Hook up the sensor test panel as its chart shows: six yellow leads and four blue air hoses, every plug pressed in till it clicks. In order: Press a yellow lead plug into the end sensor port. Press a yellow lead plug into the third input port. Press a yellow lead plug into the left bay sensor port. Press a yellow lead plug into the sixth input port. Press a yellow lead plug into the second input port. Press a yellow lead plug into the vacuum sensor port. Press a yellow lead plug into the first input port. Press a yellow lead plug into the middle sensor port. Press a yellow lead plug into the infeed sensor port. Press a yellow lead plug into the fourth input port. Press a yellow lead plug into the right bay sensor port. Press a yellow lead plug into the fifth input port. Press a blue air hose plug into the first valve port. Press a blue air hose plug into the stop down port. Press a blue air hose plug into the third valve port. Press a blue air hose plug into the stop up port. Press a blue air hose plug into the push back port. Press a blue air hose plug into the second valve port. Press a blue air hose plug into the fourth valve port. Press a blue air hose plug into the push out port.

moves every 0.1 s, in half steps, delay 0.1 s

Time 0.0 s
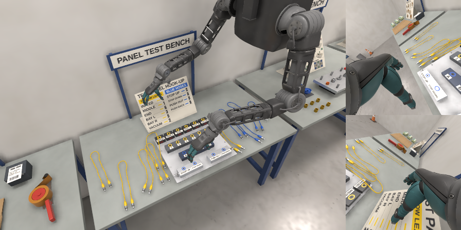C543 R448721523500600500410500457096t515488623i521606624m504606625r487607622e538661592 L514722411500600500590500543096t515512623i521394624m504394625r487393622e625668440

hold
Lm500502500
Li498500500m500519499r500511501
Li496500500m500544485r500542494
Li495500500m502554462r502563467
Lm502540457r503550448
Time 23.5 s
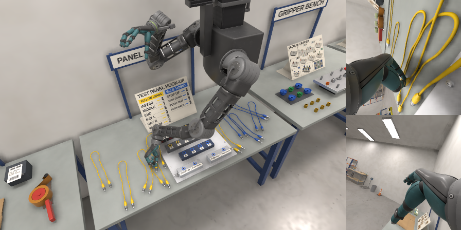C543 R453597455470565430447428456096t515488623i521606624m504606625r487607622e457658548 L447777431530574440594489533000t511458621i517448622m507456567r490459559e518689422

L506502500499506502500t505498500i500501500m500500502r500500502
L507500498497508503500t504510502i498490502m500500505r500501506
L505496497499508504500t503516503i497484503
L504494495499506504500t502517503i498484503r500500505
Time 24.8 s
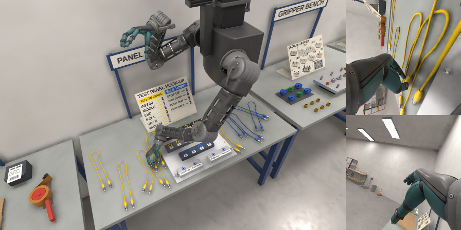C543 R453597455470565430447428456096t515488623i521606624m504606625r487607622e457658548 L448776430521574436597492523005t515468623i516439625m506456574r490460566e521690416

L500512500t500496499i500505499m500500499r500500499
L498510499499500502500t501497499i500505499m500500497r500500497
L494506498499500504500t500497499i500505499
L494504498499500507500t501497500i500503499m500500497r500500497
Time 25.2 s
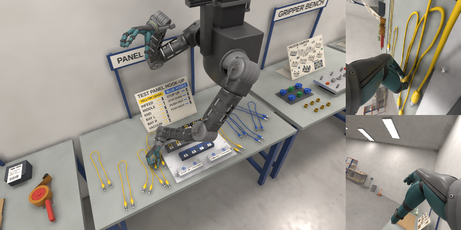C543 R453597455470565430447428456096t515488623i521606624m504606625r487607622e457658548 L448778430519574435597494521003t514467623i516442624m506456572r490460564e521690417

L497506497498500509500t502498500i500501500m500500497r500500497
L500506500498500509500t503498500i500499500m500500497
Lt503499500i500498501r500499498
Li500497501r500499500
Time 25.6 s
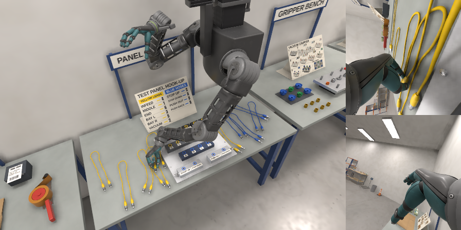C543 R453597455470565430447428456096t515488623i521606624m504606625r487607622e457658548 L447779430515574434598499521005t514469624i516442624m506456568r490460560e521690418

Lt501499500m500500501r500500502
Lt501499500i499497501m500500502
Lt502495499i500499500m500500503r500500502
L501502498t502489497i501504499m500500501
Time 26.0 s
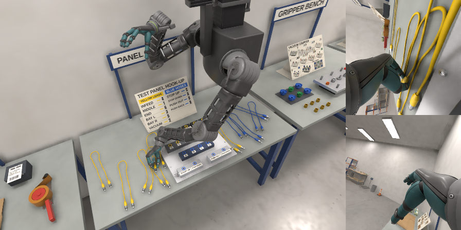C543 R453597455470565430447428456096t515488623i521606624m504606625r487607622e457658548 L447779430514574434598500521005t515469624i516442625m507456569r490459562e522690418

L501500498t503483495i502510496m500500498r500499498
L501502498t502484495i502512496m500500497
Lt502487496m500500497r500500497
Lt501490497i501509497m500500497r500499497
Lt502488496i502511496m500500497
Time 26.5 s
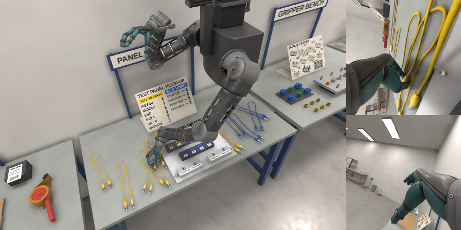C543 R453597455470565430447428456096t515488623i521606624m504606625r487607622e457658548 L447778430514574434598500521002t515466623i516442624m507456567r490458560e522690418

Lt502486496i502512496m500500497r500499498
Lt502485495i502513495m500499498r500499498
L500494500t502481493i503517493m500499498
L500472503t502480493i503518493
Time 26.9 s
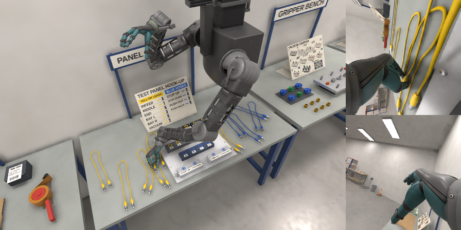C543 R453597455470565430447428456096t515488623i521606624m504606625r487607622e457658548 L447778430514574434598500521002t515466624i516442625m507456564r490457557e522690418

L497448513504502501500t502485495i503514495
L495432530514508505500t501492498i501508498e507488450
L494428543524512505500e509484444
L498434548530514502500t501489497i501512496
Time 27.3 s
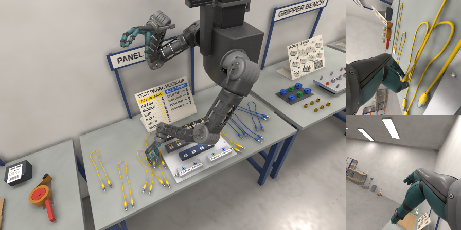C543 R453597455470565430447428456096t515488623i521606624m504606625r487607622e457658548 L446767435510579440599500517003t515466624i516441625m507455563r490457556e524688408

L498444551533516502500t502486496i503514495
L495452551534518503500t502484494i503516494
L493458550534518503500t502482493i503518492
L493462550534516501500t503480492i503521491
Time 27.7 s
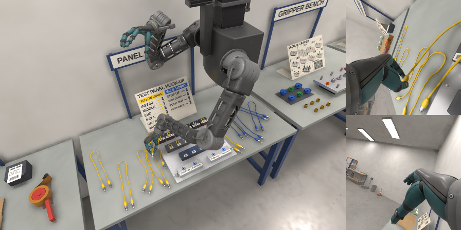C543 R453597455470565430447428456096t515488623i521606624m504606625r487607622e457658548 L445757445503590457600500506002t515465624i517441625m507455563r490457556e526686401

L499466550535516499500t502486495i502516494
L505468549535518499500t501492498i501509497
L512472545534518498500t501491497i500510496e509488471
L515476547535516496500t501493497i501508497
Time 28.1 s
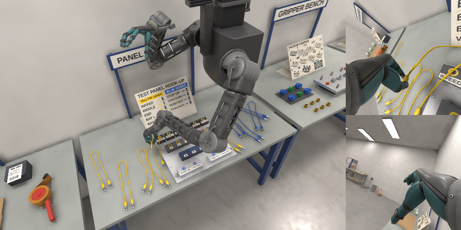C543 R453597455470565430447428456096t515488623i521606624m504606625r487607622e457658548 L445749457499598481600500493002t515465624i516441625m507455563r490457556e529685396

L519480546534516495500t502490497i502510497
L524486545535518493500t501492498i501508498
L528488543535518493500
L531492540533518492500t501490497i501511496
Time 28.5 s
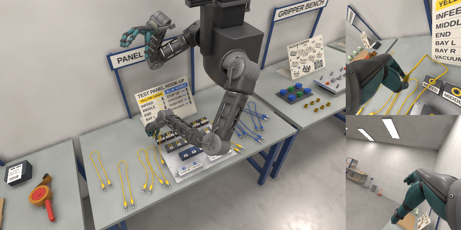C543 R453597455470565430447428456096t515488623i521606624m504606625r487607622e457658548 L449745468502600507598500481003t515466624i516441625m507455563r490457556e531683391

L537496540535518491500
L540500540533516489500
L541502541532516488500t502487496i502512496
L541504541533518486500t501492497i501508497
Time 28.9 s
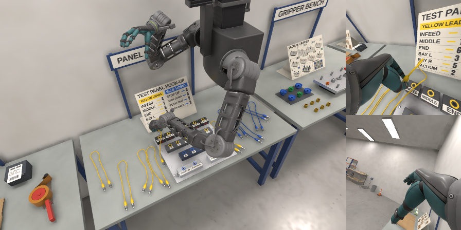C543 R453597455470565430447428456096t515488623i521606624m504606625r487607622e457658548 L457744478511595530595500468003t515466624i516441625m507455563r490457556e534682388

L541504541533518486500t501490497i501510497
L544506541532518485500t501487496i502513496e482484493
L550512543533518484500t501492498i501508498
L550524541531516482500t501491498i502509497
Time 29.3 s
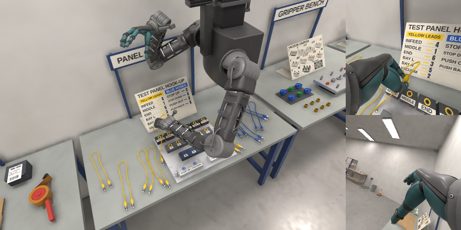C543 R453597455470565430447428456096t515488623i521606624m504606625r487607622e457658548 L467744488525583549589499455002t515466624i516441625m507455563r490457556e532679386

L551538536529516482500t501489496i502512495
L550552531524514484500t501492498i501509497
L546560524519510487500
L534558513511506494500
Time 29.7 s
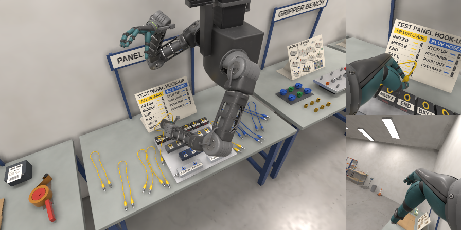C543 R453597455470565430447428456096t515488623i521606624m504606625r487607622e457658548 L478751496541568561584499445003t515466624i516441625m507455563r490457556e532683391

L520544504t501492497
L508526499
L503512500
hold
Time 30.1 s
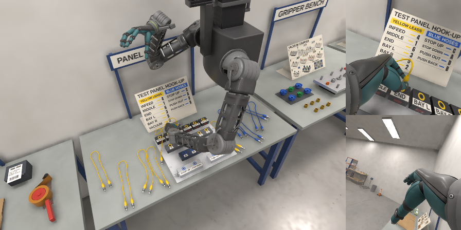C543 R453597455470565430447428456096t515488623i521606624m504606625r487607622e457658548 L483761498544563563582500443003t515466624i516441625m507455563r490457556e537689397

hold
hold
L501498498502500501500t501490497i502510496
L501498498503500505500t501487496i502513495
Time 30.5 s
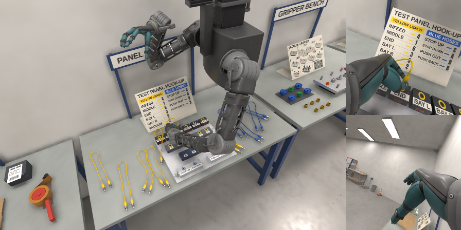C543 R453597455470565430447428456096t515488623i521606624m504606625r487607622e457658548 L483761498544564563582500443003t515466623i516441625m507455563r490457556e538690397

L503502500
L502508501i502513495
L500512500
L500514500
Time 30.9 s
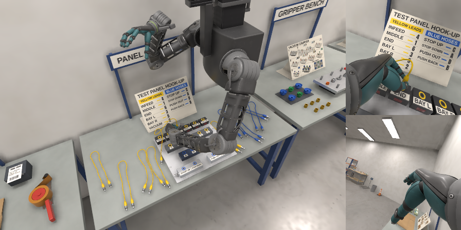C543 R453597455470565430447428456096t515488623i521606624m504606625r487607622e457658548 L484762498543564564582502443002t516466623i516442625m507455563r490457556e539691398

hold
L501506498t500483494i503516494
Lt501480492i504519492
Lt501477491i504522490
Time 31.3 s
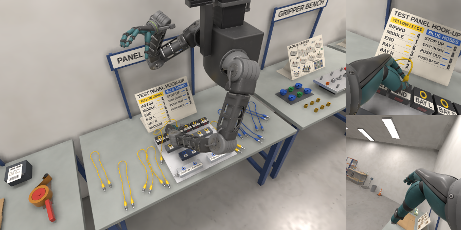C543 R453597455470565430447428456096t515488623i521606624m504606625r487607622e457658548 L483763498543564564582502443002t516466623i516442625m507455563r490457556e539691399

Lt501474489i503525488
Lt502472487i502528485
Lt503469485i504531483
L500504500
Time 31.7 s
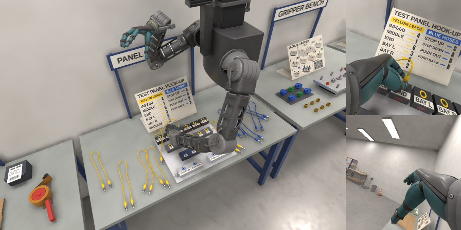C543 R453597455470565430447428456096t515488623i521606624m504606625r487607622e457658548 L484763498543564564582502443001t515465623i517442625m507455563r490457556e539691399

L501504498t504469485i506532483
L503506497502500504500
L504508495505500507500
L507512495505500507500
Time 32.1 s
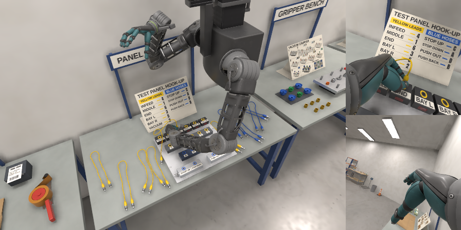C543 R453597455470565430447428456096t515488623i521606624m504606625r487607622e457658548 L484764497541563566582506443001t516464623i516442625m507455563r490457556e541692400

L508516494503500508500
L509520492503500508500
L512524492505500507500
L512526492502500504500
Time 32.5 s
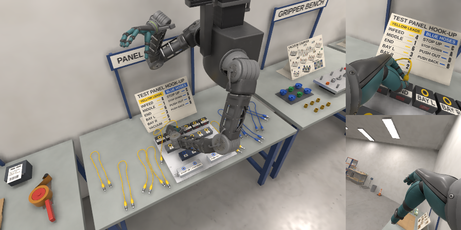C543 R453597455470565430447428456096t515488623i521606624m504606625r487607622e457658548 L484765497537563568582513444001t517464623i516441625m507455563r490457556e545694402

L512528492
L511526494497500500500t499471486i507533482
L511522496497500497500t499471486
L507512501491500492500
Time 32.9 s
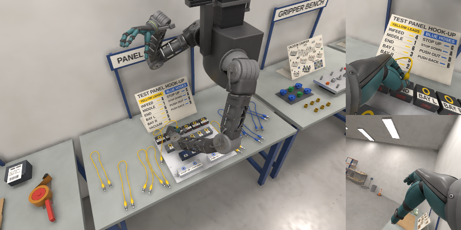C543 R453597455470565430447428456096t515488623i521606624m504606625r487607622e457658548 L484767497536562569582514444000t521462622i516440625m507455563r490457556e546695403

L502504504489500488500
L502504504492500491500
hold
hold
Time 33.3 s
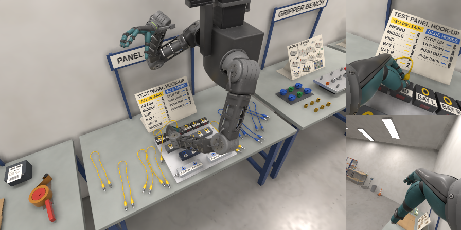C543 R453597455470565430447428456096t515488623i521606624m504606625r487607622e457658548 L484766497540563566582507443000t520463623i516441625m507455563r490457556e543693402

L502500501500500500500t500470485
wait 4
L500500500
hold
hold
hold
L502502501t501481492i504521491
L503504503t500497499i501504499
L505506504t500502500i500498500
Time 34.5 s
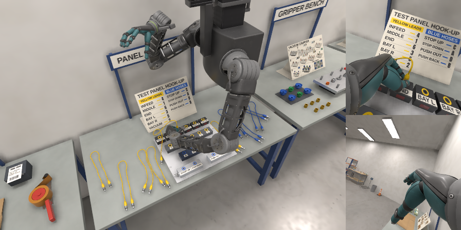C543 R453597455470565430447428456096t515488623i521606624m504606625r487607622e457658548 L484766497540564566582507443001t520463623i517440625m507455563r490457556e543693402

Lt499504500i498497500
Lt499507500i499494499m500500502r500501501
Lt497508501i499494500r500501505
Lt496506501m500501507r500503507
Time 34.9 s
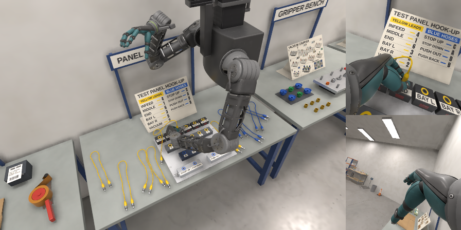C543 R453597455470565430447428456096t515488623i521606624m504606625r487607622e457658548 L484767498540563566582507443007t520468623i515436625m507455563r490457556e543694402

Li500499500m500501504r500502507
L495494493t498501501m499501507r500501505
L487480478i500501500m499500505
L478462462496500502500t499500500m500500505
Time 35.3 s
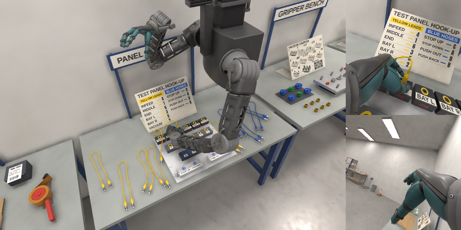C543 R453597455470565430447428456096t515488623i521606624m504606625r487607622e457658548 L484766497540563566582507443014t516474624i515433625m507456569r490460564e543693402

L472440449490498505500r500500501
L475428446484496510500
L485424447474494515500
L491428452470492516500e477420416
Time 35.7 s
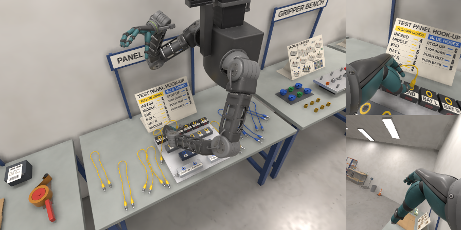C543 R453597455470565430447428456096t515488623i521606624m504606625r487607622e457658548 L479755487536570562583506444014t515474624i515433625m507457574r490460566e541686389

L496438456473490516500e490434435
L498452456473490516500
L499468449471488515500
L493482441470486516500
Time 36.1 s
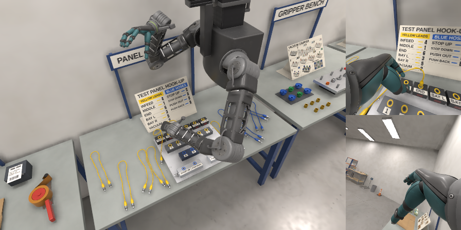C543 R453597455470565430447428456096t515488623i521606624m504606625r487607622e457658548 L477741475521587545586505449014t515474624i515433625m507457574r490460566e543672374

L493494438468484515500
L493502441468484515500
L492508445470484513500
L492512448468482512500
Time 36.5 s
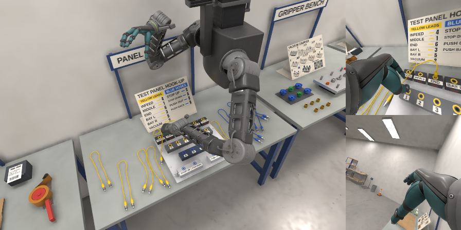C543 R453597455470565430447428456096t515488623i521606624m504606625r487607622e457658548 L475741461507597525591504459014t515474624i515433625m507457574r490460566e551672372

L492514451467482511500
L494514452468480509500
L495514454468480509500
L495516454469480508500
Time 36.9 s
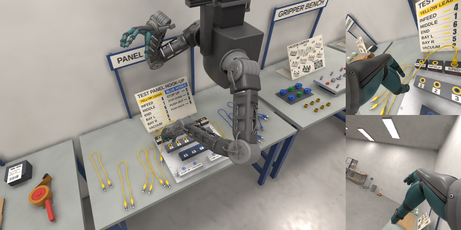C543 R453597455470565430447428456096t515488623i521606624m504606625r487607622e457658548 L474743451499600505595503470014t515474624i515433625m507457574r490460566e555674373

L494516455468480506500
L493514457469478505500e496518517
L494514458470478503500e489518519
L493514457469478502500
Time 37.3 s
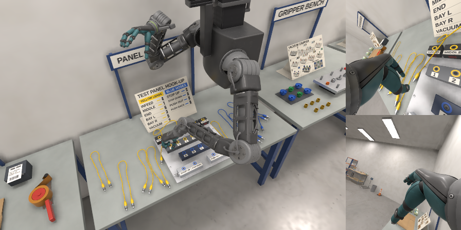C543 R453597455470565430447428456096t515488623i521606624m504606625r487607622e457658548 L472747439495598479599502487014t515474624i515433625m507457574r490460566e556679377

L490516457467476501500
L488518455469476499500
L490522454472476499500
L490524454473476498500
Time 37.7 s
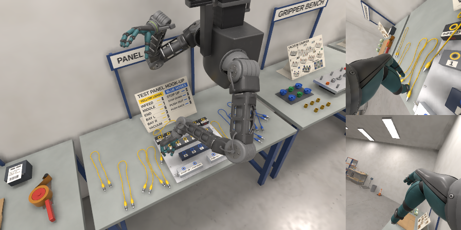C543 R453597455470565430447428456096t515488623i521606624m504606625r487607622e457658548 L470750430499591460600501502014t515474624i515433625m507457574r490460566e553683382

L490526454473474495500
L487528454471474493500
L488532453471474493500
L491536452474474493500
